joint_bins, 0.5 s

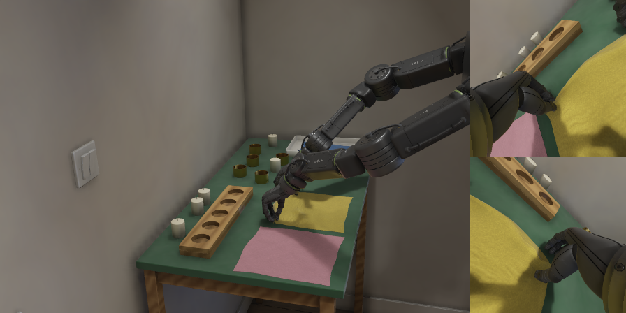R joints 72 13 -118 57 42 -37 85, 639 -84 13, 2 0 -100, 100 -1 2, 43, tips 12 12 104, 18 67 105, 3 67 105, -11 68 102, -23 70 92. L joints 59 20 -88 59 32 -45 64, 638 110 14, 1 0 -100, -100 1 -1, 0, tips 12 -31 106, 18 -42 105, 2 -41 107, -11 -38 102, -23 -40 92. Torso joints 864. Base. Camera 262 1504 749, 31 -88 -35, -95 -32 -5

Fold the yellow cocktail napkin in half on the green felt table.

129 130 128 134 125 125 131 93 127 132 128 128 121 128 128 121 128 128 121 128 128 120 128 128 128 128 128 128 128 128 0 128 128 128 128 128 128 128 128 128 128 128 128 128 128 128 128 128 128 128
